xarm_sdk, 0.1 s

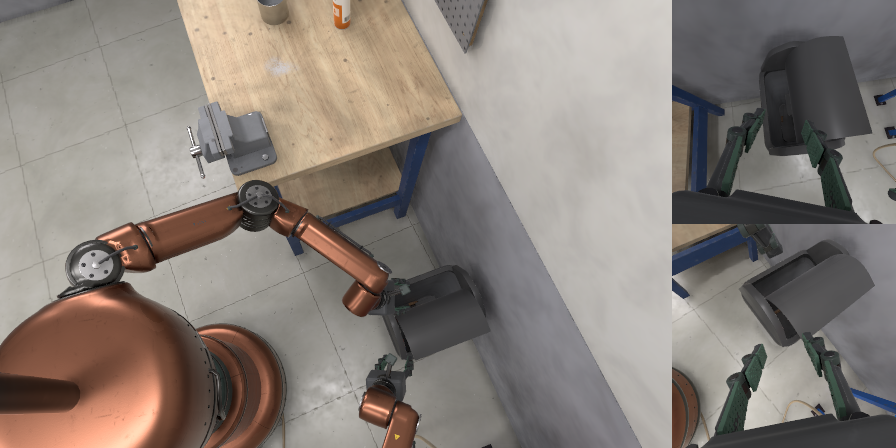R 655 -139 605, 40 30 -86, 88 -39 27, 60. L 745 29 625, 53 -2 -85, -35 -92 -20, 61. Camera 521 -144 2000, 8 32 -95, 94 -34 -4
right.set_servo_cartesian([655.0, -139.2, 604.6, 162.4, -24.9, 73.5])
right.set_gripper_position(368)
left.set_servo_cartesian([745.1, 28.9, 625.4, -166.8, -29.5, -27.5])
left.set_gripper_position(378)

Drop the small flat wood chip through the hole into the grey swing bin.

finish()
